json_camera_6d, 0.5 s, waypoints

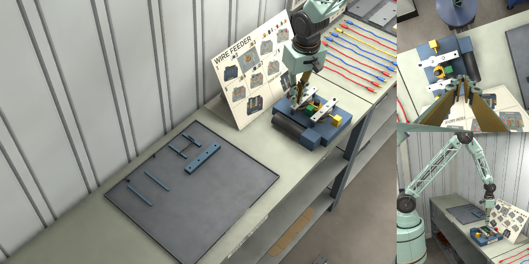R 355 -123 1666, 3 65 76, -94 28 -21, 8. Base. Camera 2099, -3 -65 -76
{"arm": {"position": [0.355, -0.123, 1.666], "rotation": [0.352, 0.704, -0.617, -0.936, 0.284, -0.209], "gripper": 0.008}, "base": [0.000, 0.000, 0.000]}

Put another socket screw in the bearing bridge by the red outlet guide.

{"arm": {"position": [0.354, -0.117, 1.674], "rotation": [0.351, 0.704, -0.618, -0.936, 0.283, -0.209], "gripper": 0.000}, "base": [0.000, 0.000, 0.000]}
